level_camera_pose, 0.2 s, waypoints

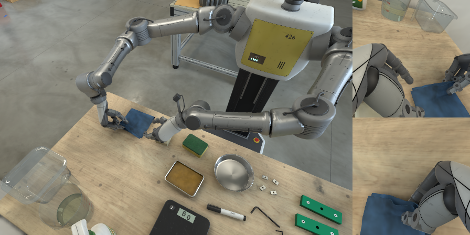R -227 733 506, 75 65 8, -44 59 -68, 0, tips 17 40 134, 18 59 136, 7 47 80, -11 43 71. L -103 685 457, -60 60 53, 53 -20 83, 28, tips 14 -20 134, 16 -81 135, 7 -47 80, -11 -44 71. Camera 759, 1 80 60, 100 -1 0
R443683377575565508456559432000t500500500i500500500m500500500r500500500 L474671364440560553553480583028t500500500i500500500m500500500r500500500

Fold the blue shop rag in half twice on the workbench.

R442684377575566507455559433000t501505500i501492498 Lt500501500i499500500
